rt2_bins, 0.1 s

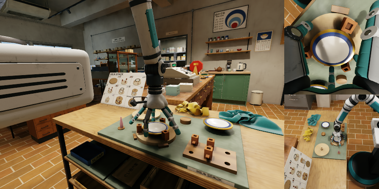R 513 -26 57, -5 -2 -100, 100 0 -5, 140, tips 0 -78 146, 109 -35 133, 45 62 147, -46 63 147, -112 -36 129. Base. Camera 40 -279 325, 81 54 -22, 55 -84 -4

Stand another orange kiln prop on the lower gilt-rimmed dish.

0 128 127 134 128 125 128 30 128 128 128 128 128 128 128 128 128 128 128 128 128 128 128 128 128 128
